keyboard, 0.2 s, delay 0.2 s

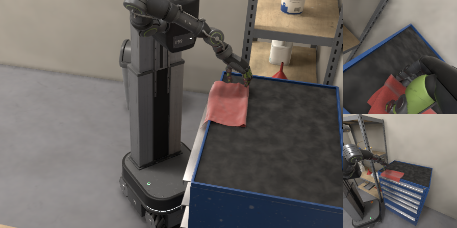R 282 980 1603, 1 100 0, 99 -1 -16, 43, tips 16 20 113, 25 80 114, 6 80 114, -11 80 111, -28 81 98. Camera 1976, 1 58 81, 100 -2 0

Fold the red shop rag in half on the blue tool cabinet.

> f6 x6 thumb 0 5 -1 index 0 -3 0 middle 0 -1 0 ring 0 -5 0 little 0 -5 1
